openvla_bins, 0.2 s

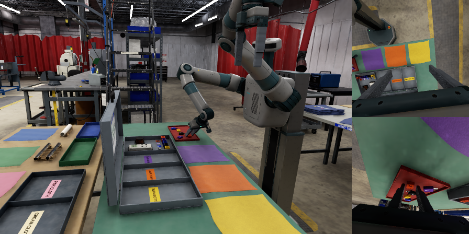R 96 122 1627, -37 53 76, -86 10 -49, 38. L 244 -187 795, -2 97 24, 19 25 -95, 128. Base. Camera 537, 2 -97 -24

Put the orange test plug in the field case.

129 130 129 128 128 127 82 128 128 128 128 128 128 255 128 128 128
